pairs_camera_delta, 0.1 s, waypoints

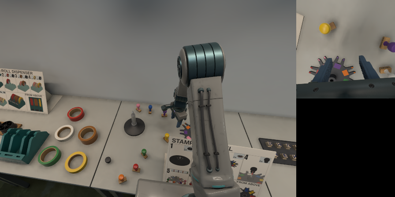R 165 136 852, 0 70 71, -33 -67 66, 58. Base. Camera 813, 0 -70 -71

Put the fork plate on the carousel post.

position x=+31 y=+10 z=+5 rotation rx=+0.0 ry=-4.6 rz=-4.8 | base forward=+0 left=+0 turn_left=+0.0
